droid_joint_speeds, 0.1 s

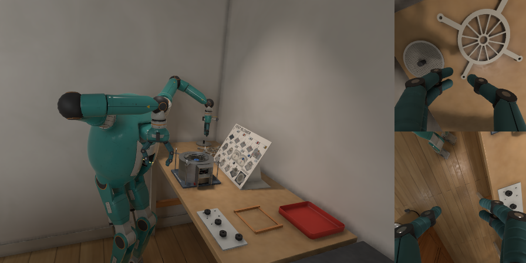R joints 104 86 -76 123 108 -88 26, 380 -257 227, 1 0 -100, 84 55 1, 66, tips 0 -42 145, 12 41 146, -12 41 146. L joints 73 134 -96 107 -67 60 -80, 193 628 125, 0 0 -100, 48 -88 0, 24, tips 0 21 145, 12 -20 147, -12 -20 146. Torso joints 469. Base. Camera 938 -1030 615, -43 87 -25, 88 46 8

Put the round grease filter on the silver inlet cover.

[0.04, 0.02, 0.02, 0.01, 0.02, -0.02, 0.01, 0.48, 0.000, 0.000, 0.000, 0.000, 0.000, 0.000, 0.000, 0.000, 0.000, 0.06, -0.13, -0.59, -0.81, 0.47, -0.19, -0.06, 0.81, 0.000, 0.000, 0.000, 0.000, 0.000, 0.000, 0.000, 0.000, 0.000, -0.008, 0.000, 0.000, 0.00]
